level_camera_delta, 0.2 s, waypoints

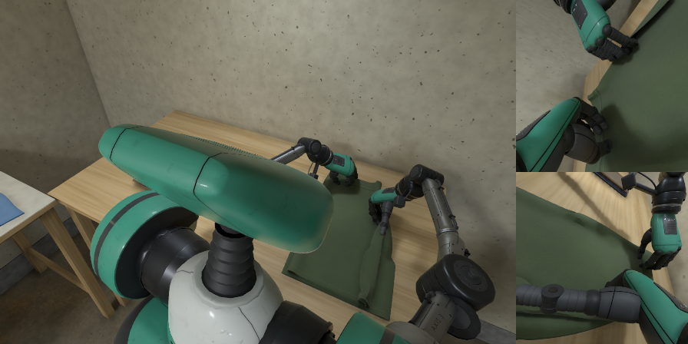R 368 745 665, 12 98 -13, -68 18 71, 44, tips 114 -9 59, 21 50 123, 5 50 122, -12 50 118, -25 52 107. L 289 742 850, 20 93 32, -96 13 24, 15, tips 15 -32 124, 21 -62 125, 4 -61 126, -13 -62 122, -28 -64 109. Base. Camera 762, -1 63 78, 100 1 0

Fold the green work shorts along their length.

R501500499500500500501t500500500i500500500m499501500r500500500l500500500 L500504500500500500504t503504501i500499500m500500500r500500500 B500500500
